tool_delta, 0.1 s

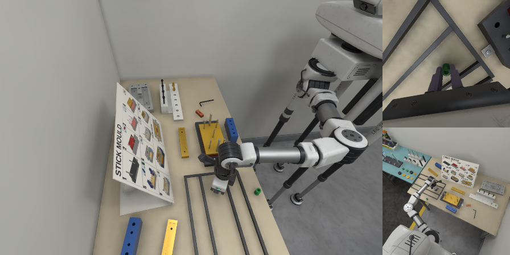R 138 681 309, 0 100 0, 36 0 93, 19. Base. Camera 1564, 4 74 67, 100 -5 0

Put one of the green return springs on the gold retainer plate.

R501499477500500500481 B500500500
